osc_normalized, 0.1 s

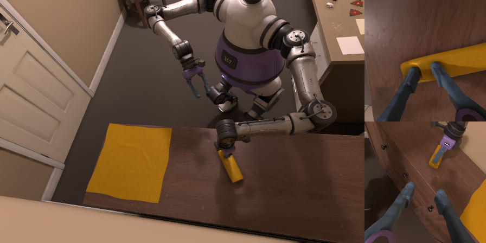R 446 121 949, 14 78 -62, 99 -9 12, 40. L 530 366 827, 0 0 -100, 31 95 0, 25. Camera 754 577 1688, -17 -47 -87, -79 60 -17

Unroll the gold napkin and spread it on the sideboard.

[0.000, 0.000, 0.000, 0.000, 0.000, 0.000, 0.20, 0.004, 0.005, -0.005, 0.000, 0.000, 0.000, 0.71]
